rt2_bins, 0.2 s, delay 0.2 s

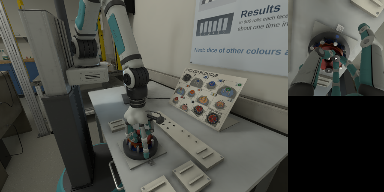R 254 -411 82, 0 0 -100, -95 30 0, 18, tips 0 -17 146, 89 -29 145, 10 14 146, -10 14 146, -97 -32 142. Base. Camera 162 -835 436, 25 90 -37, 96 -28 -3

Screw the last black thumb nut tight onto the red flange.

0 128 128 128 127 128 93 225 128 120 132 128 128 128 133 134 132 125 134 131 128 128 129 128 128 128
